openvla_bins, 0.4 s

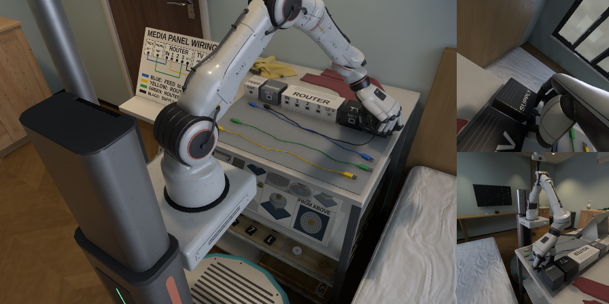R 516 -65 1203, 10 74 66, 80 34 -50, 7, tips 25 46 154, 26 85 156, 9 64 89, -14 61 80, -31 59 73. Base. Camera 797, -8 -76 -65

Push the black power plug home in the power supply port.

125 133 126 148 135 115 11 127 128 128 127 129 128 128 125 138 128 127 133 127 127 132 128 128 128
